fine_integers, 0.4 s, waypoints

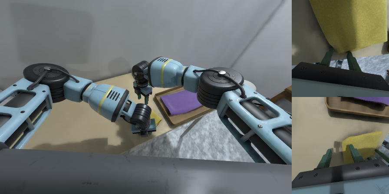R 535 42 71, -13 -1 -99, -70 -70 10, 55. L 349 15 20, 1 -8 -100, 14 -99 8, 44. Base. Head 3 52. Camera 172 4 562, 62 3 -78, 5 -100 0
53534,4158,7120,28393,-11804,-1857,5545,34899,1533,2031,30554,2180,83,4391,0,0,0,514,9001

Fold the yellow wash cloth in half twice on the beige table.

53551,4162,7090,28391,-11803,-1864,5545,34798,1634,1649,30553,2177,57,4397,-1,8,-2,516,8992
